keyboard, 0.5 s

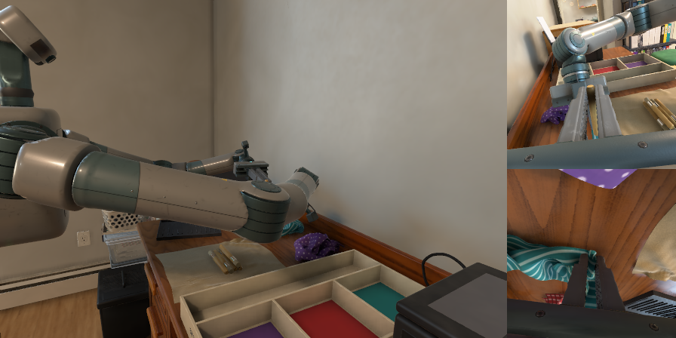R 74 402 963, -30 82 49, -85 0 -52, 12. L 45 230 984, 36 18 -92, -93 0 -37, 13. Base. Camera 423, 0 18 98, 100 -2 0

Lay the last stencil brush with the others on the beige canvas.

R> x6 L> x13
